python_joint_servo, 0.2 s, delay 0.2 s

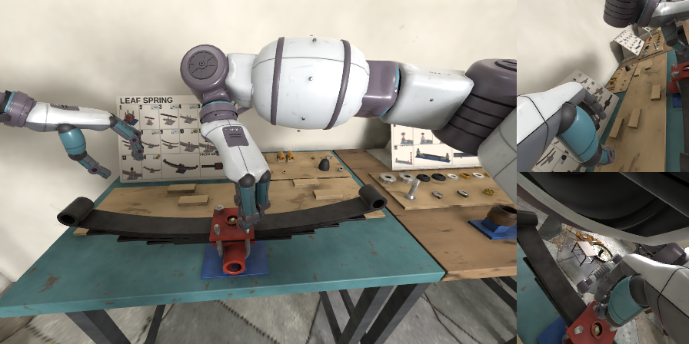R joints 138 24 -90 102 140 -110 -115, 546 -3 140, -8 3 -100, -93 -35 7, 3, tips 22 45 153, 34 68 154, 9 69 154. L joints -23 106 69 110 117 -45 -20, 719 298 169, 17 -20 -97, -63 73 -26, 57, tips 21 -19 153, 30 -97 155, 6 -96 155. Torso joints 275. Base. Head -4 31. Camera 269 -7 397, 85 -6 -52, -7 -100 0
right.servo_j([2.417, 0.418, -1.566, 1.781, 2.442, -1.924, -2.014])
right.gripper.move(0.003)
right.move_thumb(0.022, 0.045, 0.153)
right.move_index(0.034, 0.068, 0.154)
right.move_middle(0.009, 0.069, 0.154)
left.servo_j([-0.394, 1.843, 1.204, 1.927, 2.034, -0.793, -0.352])
left.gripper.move(0.057)
left.move_thumb(0.021, -0.019, 0.153)
left.move_index(0.030, -0.097, 0.155)
left.move_middle(0.006, -0.096, 0.155)
torso.move(0.275)
base.move(0.000, 0.000, 0.000)
head.move(-0.070, 0.542)

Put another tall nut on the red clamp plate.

right.servo_j([2.413, 0.416, -1.567, 1.778, 2.438, -1.925, -2.016])
right.gripper.move(0.000)
right.move_thumb(0.022, 0.052, 0.151)
right.move_index(0.033, 0.064, 0.153)
right.move_middle(0.009, 0.065, 0.152)
